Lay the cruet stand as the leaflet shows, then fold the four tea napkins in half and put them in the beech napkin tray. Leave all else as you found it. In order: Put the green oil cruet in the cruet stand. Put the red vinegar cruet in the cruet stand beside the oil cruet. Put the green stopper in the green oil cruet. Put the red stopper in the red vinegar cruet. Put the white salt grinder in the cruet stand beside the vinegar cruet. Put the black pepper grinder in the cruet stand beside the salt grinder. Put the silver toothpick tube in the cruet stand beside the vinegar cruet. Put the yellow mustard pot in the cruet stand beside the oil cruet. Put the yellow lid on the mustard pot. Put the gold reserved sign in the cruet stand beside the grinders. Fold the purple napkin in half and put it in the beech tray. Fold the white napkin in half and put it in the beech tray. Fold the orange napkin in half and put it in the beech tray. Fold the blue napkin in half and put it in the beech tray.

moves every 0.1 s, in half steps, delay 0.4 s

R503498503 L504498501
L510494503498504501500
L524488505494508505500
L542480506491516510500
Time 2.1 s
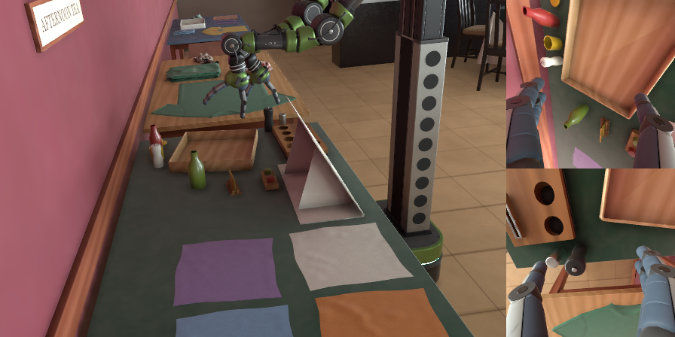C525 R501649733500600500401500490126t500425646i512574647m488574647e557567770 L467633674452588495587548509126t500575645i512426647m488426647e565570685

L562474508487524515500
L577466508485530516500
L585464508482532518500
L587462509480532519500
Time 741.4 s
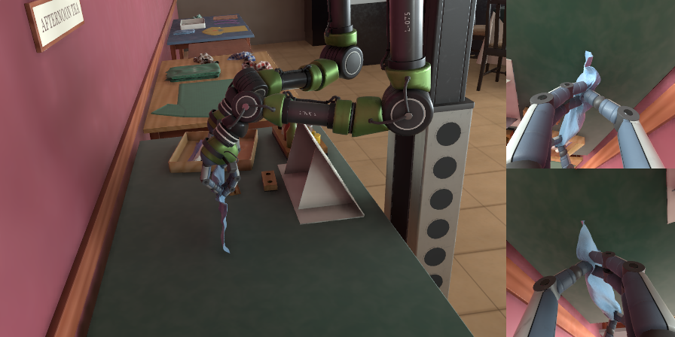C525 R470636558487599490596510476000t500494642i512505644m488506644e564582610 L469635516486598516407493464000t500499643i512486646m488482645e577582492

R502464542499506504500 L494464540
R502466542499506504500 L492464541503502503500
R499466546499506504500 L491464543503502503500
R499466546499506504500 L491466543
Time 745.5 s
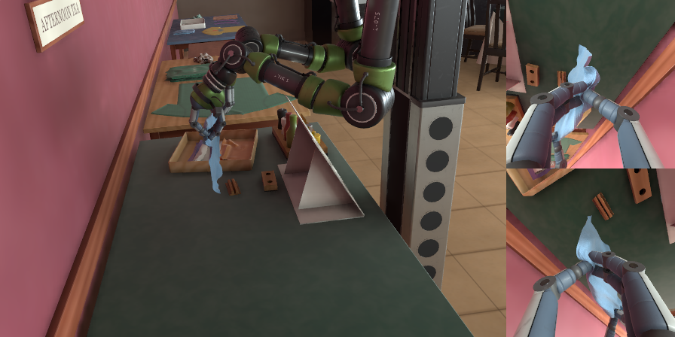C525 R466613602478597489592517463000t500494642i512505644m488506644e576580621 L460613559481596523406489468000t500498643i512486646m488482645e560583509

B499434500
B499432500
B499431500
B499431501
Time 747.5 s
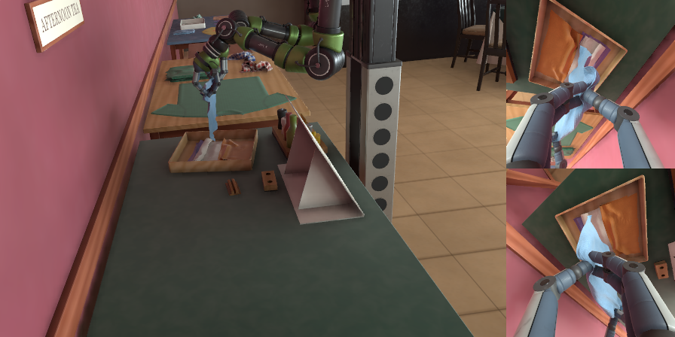C525 R457614704478597488592516464000t500494642i512505644m488506644e567580724 L451613661481596522406489468000t500498643i512486646m488482645e552583612

hold
hold
hold
hold
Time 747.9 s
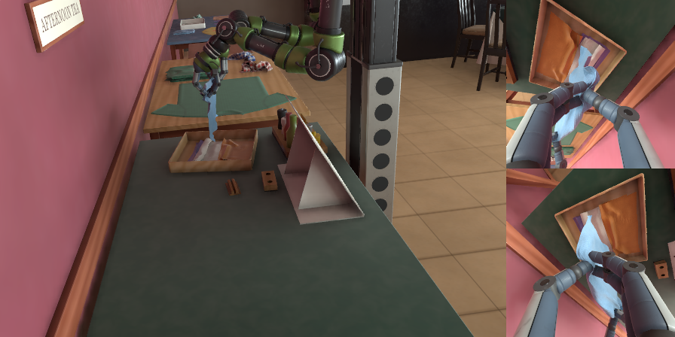C525 R457613703478597489592517464000t500494642i512505644m488506644e567580724 L452613660481596522406489468000t500498643i512486646m488482645e552583612

hold
hold
R502504501 L502504501
R499512502 L499510502
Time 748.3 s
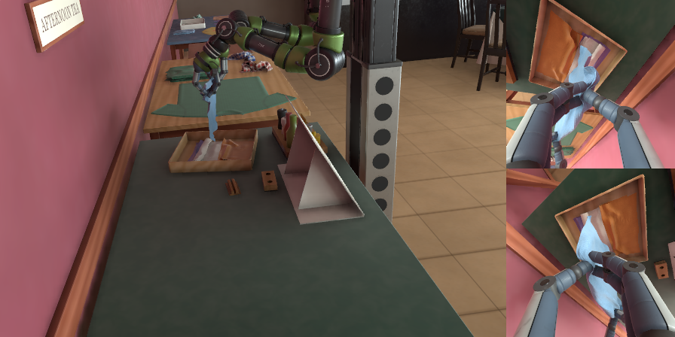C525 R457613703478597488592516464000t500494642i512505644m488506644e567580724 L452613660481596522406489468000t500498643i512486646m488482645e552583612

R499522502 L498520501
R498530501501502498500 L496526501501502498500
R498536501 L494530500499502498500
R496538501499502498500 L493532502
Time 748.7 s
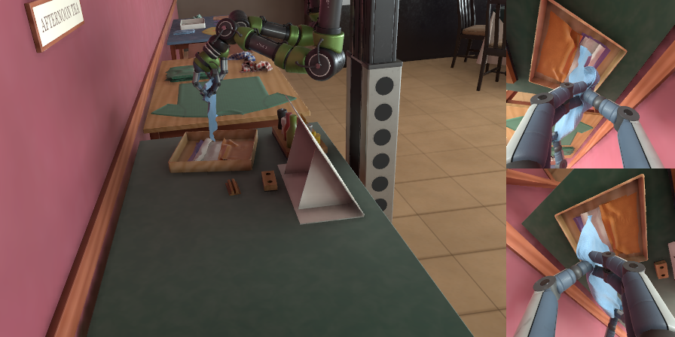C525 R457614703478597489592517464000t500494642i512505644m488506644e567580724 L452613660481596522406489468000t500498643i512486646m488482645e552583612

R497538503499502498500 L493532502499502498500
R497538503 L495532503
R497538503 L495532503501504498500
R497538503501502498500 L495532503
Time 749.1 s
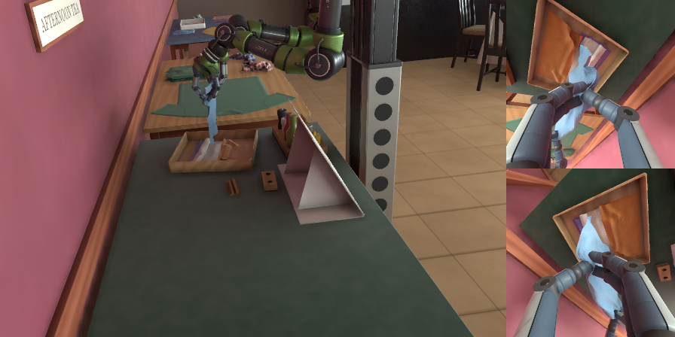C525 R456620703479597489592515463000t500494642i512505644m488506644e567580724 L450618661483596522406490468000t500498643i512486646m488482645e551583613

R497536503 L493532502
R498536501499502498500 L493532502501502498500
R498532501 L495528503
R499526502 L498522501
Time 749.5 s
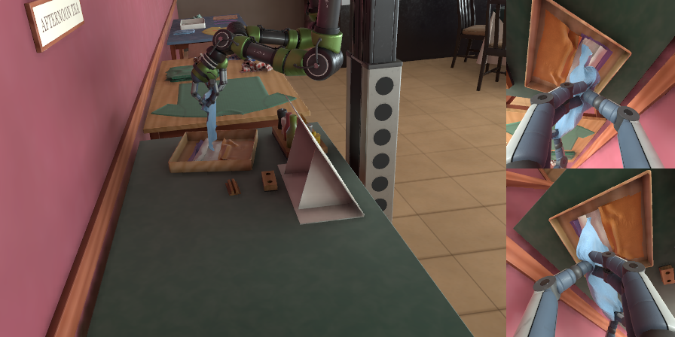C525 R455625704480597488591514462000t500494642i512505644m488506644e567581723 L449623661484596522405491470000t500498643i512486646m488482645e550582613

hold
R502506501
hold
hold
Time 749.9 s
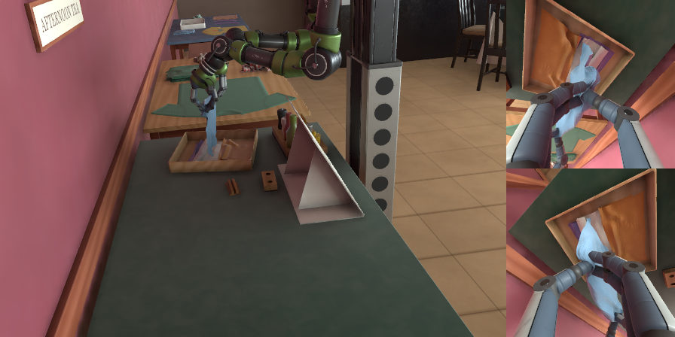C525 R455631704481597488591513461000t500494642i512505644m488506644e566581723 L448628662485596523405492471000t500498643i512486646m488482645e549582613

hold
hold
hold
hold
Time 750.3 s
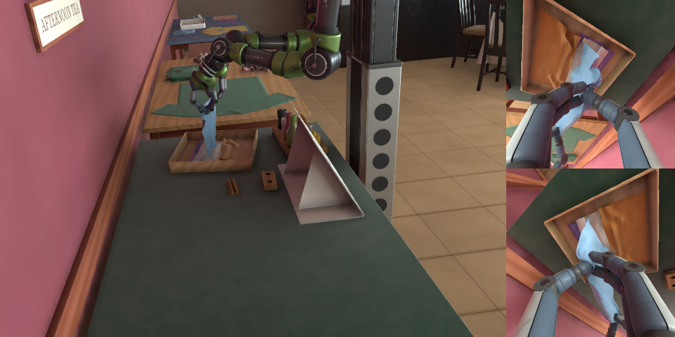C525 R455632704481597488591513461000t500494642i512505644m488506644e566581723 L448629662485596523405492471000t500498643i512486646m488482645e549582613

hold
hold
hold
hold
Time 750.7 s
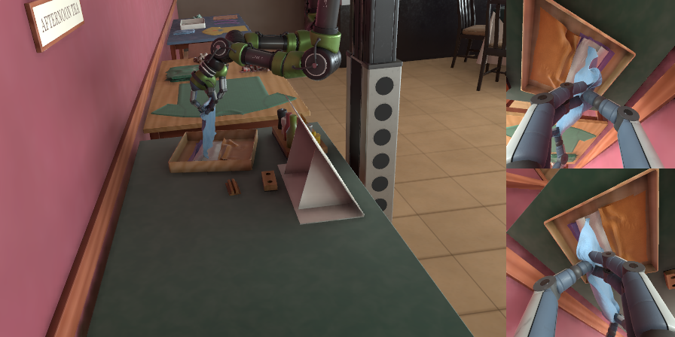C525 R455632704481597488591513461000t500494642i512505644m488506644e566581723 L448629662485596523405492471000t500498643i512486646m488482645e549582613

hold
hold
hold
hold
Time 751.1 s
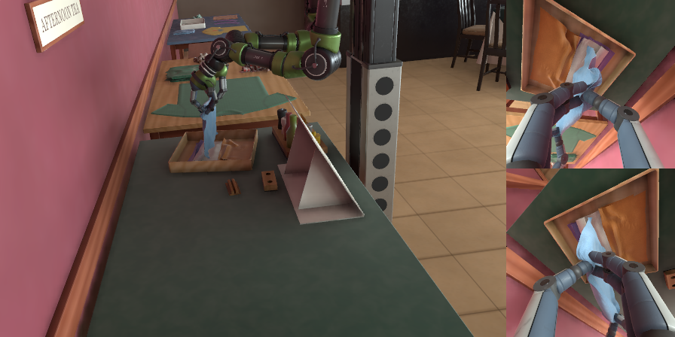C525 R455632704481597488591513461000t500494642i512505644m488506644e566581723 L448629662485596523405492471000t500498643i512486646m488482645e549582613

hold
hold
hold
hold
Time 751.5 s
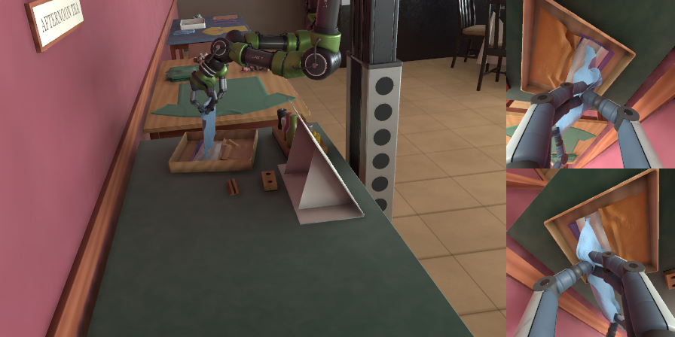C525 R455632704481597488591513461000t500494642i512505644m488506644e566581723 L448629662485596523405492471000t500498643i512486646m488482645e549582613

R501504496 L501504496
R502510494 L502512494498500499500
R503518490 L503520490
R503524490502500501500 L505524491
